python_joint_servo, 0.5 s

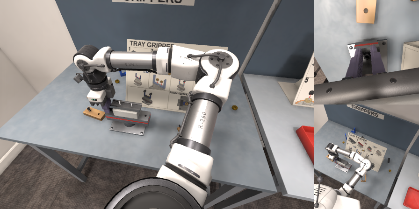R joints 36 106 -87 114 -74 87 -3, 650 170 83, 0 -1 -100, 99 -17 0, 17. Torso joints 587. Base. Camera 249 -5 527, 67 -5 -74, -7 -100 0
arm.servo_j([0.623, 1.846, -1.512, 1.983, -1.296, 1.520, -0.044])
arm.gripper.move(0.017)
torso.move(0.587)
base.move(0.000, 0.000, 0.000)

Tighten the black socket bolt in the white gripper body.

arm.servo_j([0.622, 1.807, -1.485, 1.991, -1.316, 1.558, -0.456])
arm.gripper.move(0.000)
